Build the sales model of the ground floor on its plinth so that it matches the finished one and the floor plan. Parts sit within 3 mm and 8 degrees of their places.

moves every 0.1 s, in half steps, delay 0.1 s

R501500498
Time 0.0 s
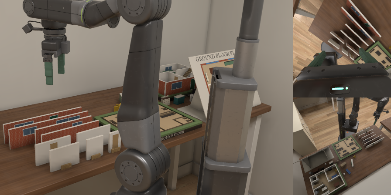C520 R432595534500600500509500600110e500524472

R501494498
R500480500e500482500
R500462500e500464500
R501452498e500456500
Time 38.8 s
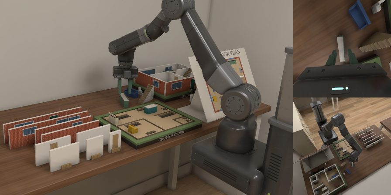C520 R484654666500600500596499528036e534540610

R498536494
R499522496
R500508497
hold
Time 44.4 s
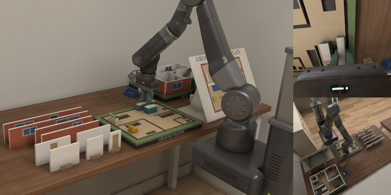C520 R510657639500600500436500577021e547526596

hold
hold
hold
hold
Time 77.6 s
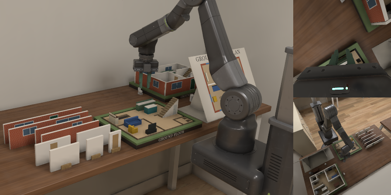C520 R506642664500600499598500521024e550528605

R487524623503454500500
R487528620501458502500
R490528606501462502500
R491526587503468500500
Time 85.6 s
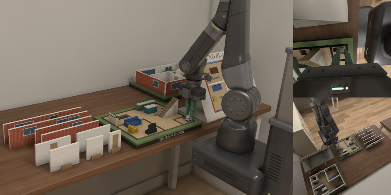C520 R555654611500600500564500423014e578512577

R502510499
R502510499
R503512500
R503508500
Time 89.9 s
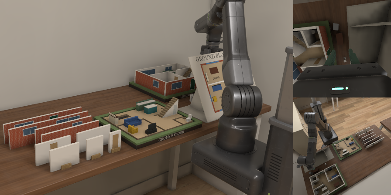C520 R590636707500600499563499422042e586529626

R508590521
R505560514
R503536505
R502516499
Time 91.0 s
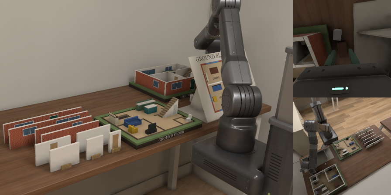C520 R592654712500600500563499422042e585539639

hold
hold
R499514496500498500500
R498530494500496500506
R498532494
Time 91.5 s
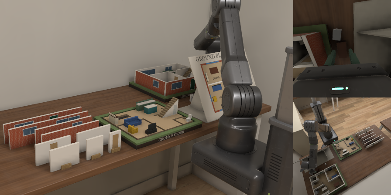C520 R592656711500600499564499423042e585539639

R499522496
R501510494
R500504497
hold
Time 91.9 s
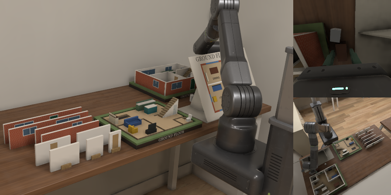C520 R592661711500600499564499423048e585541641

R499498498501500502477
hold
R500500497
hold
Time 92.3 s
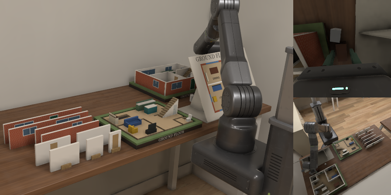C520 R592661711500600500564500423048e585541641

hold
hold
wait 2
R497478495502500499490
R489460488
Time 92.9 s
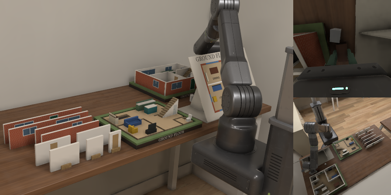C520 R592661711500600500564500423031e585541641

R472456471
R453462452
R432462433
R417462422
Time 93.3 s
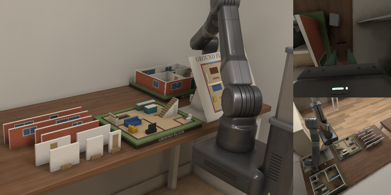C520 R585652704500600501564500423031e583535634

R409470415498500501500
R409480410
R407486414
R405488418
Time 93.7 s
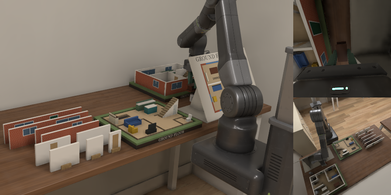C520 R565647686500600500564500423031e575526620

R407486419
R411486416
R412488415
R414490414
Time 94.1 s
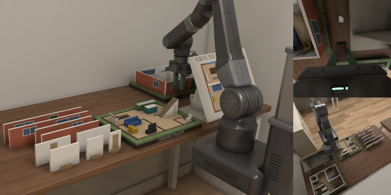C520 R545644669500600500564500423031e569522607

R414492414
R414496414
R408496416
R405494415
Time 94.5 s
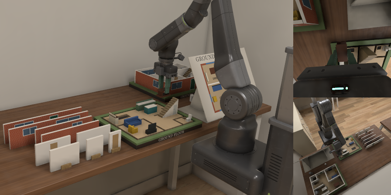C520 R527643650500600500564500423031e564519596

R405496418
R407498419
R408498416
R409498415
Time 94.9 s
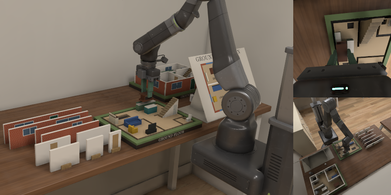C520 R507643633500600500564500423031e557519588

R416512417
R424526424
R438536441
R456538460
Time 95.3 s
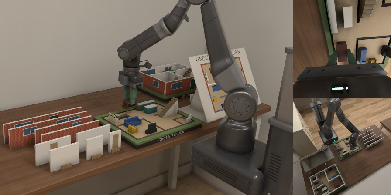C520 R489646616500600500564500423031e548522582

R479532478498502501500
R495522489
R500512497
R502506499
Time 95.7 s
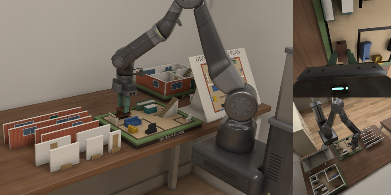C520 R485653611500600500564500423031e540526580

hold
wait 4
R504500502
hold
R504498502
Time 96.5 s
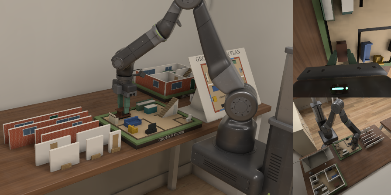C520 R485653612500600500564500423031e540526581

hold
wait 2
R500500497
hold
R499504498
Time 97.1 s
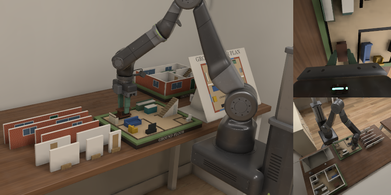C520 R485653612500600500564500423031e540526581

R500506500
R502508499
R503508500
R503508500
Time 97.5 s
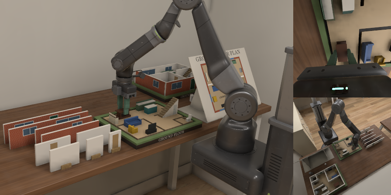C520 R485655611500600500564500423031e538527581

R504506502
R503504500
hold
hold
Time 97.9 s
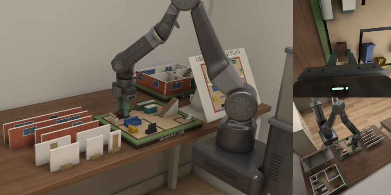C520 R485656612500600499564500423031e537528581

R503498500500498500515
R503498500500498500509
hold
hold
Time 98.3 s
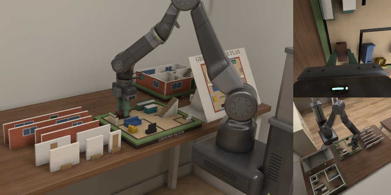C520 R485656612500600500564500423043e537528581

hold
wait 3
R503478500
R504458502500498500500
R517446510500486500500
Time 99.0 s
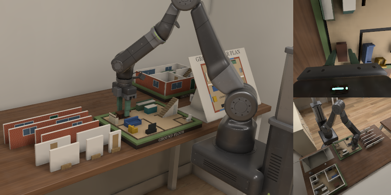C520 R485655612500600500564500423040e538527581

R532446524500472500492
R553446543500450500500
R570450560500428500500
R582456569500418500500
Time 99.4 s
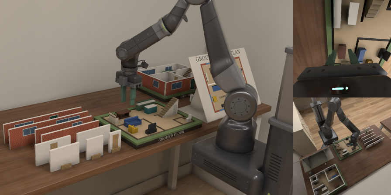C520 R493642619500600500583500445040e552520582

R584460570502414499500
R586460569502412499500
R586458569502410499500
R588460572502410499500
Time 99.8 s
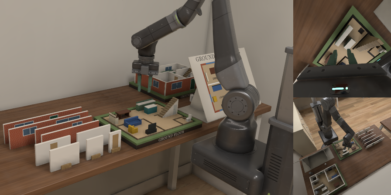C520 R508635632500600500600500497032e562517584

R590466574502410499500
R589466576502408499500
R588464582502408499500
R584462583502410499500
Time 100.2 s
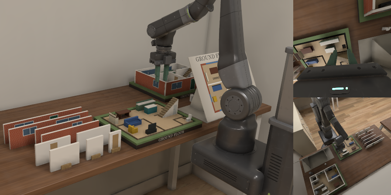C520 R527627647499600500580501560032e572514586

R579462579500410497500
R579468579502408499500
R584476580502406499500
R592488577502406499500
